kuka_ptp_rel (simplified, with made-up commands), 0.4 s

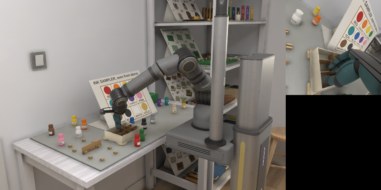R joints -92 41 -43 95 -14 62 106, 368 304 86, 1 -6 -100, 73 -68 5, 20, tips 13 23 104, 18 55 106, 3 55 105. Torso joints 512. Base. Camera -504 1159 559, 62 -74 -25, -77 -64 -2

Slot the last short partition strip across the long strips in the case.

PTP_REL {A1 2.92, A2 1.09, A3 3.89, A4 -4.49, A5 -2.20, A6 -7.27, A7 -10.18}
GRIP(19.2)
